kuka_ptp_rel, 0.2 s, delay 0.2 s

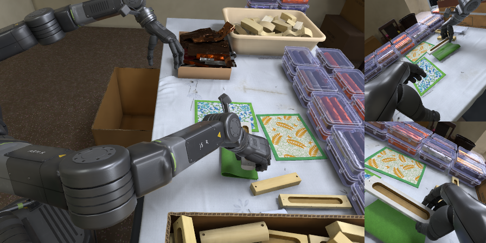R joints -21 117 21 82 82 -40 72, 630 -554 62, 22 15 -96, 69 -72 5, 33, tips 14 21 124, 20 70 125, 4 68 125, -13 67 122, -27 65 109. L joints 121 -9 -80 28 118 -70 -22, 650 -158 192, -16 -20 -97, -45 89 -11, 80, tips 15 1 124, 21 -94 126, 4 -94 125, -13 -95 121, -28 -96 107. Torso joints 104. Camera 143 -732 636, 54 50 -68, 71 -71 4

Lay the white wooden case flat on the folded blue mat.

R: PTP_REL {A1 -2.12, A2 0.48, A3 -0.31, A4 0.05, A5 -1.82, A6 1.31, A7 2.51}
R: GRIP(18.6)
L: PTP_REL {A1 0.01, A2 0.11, A3 -0.02, A4 0.25, A5 -0.02, A6 0.06, A7 0.13}
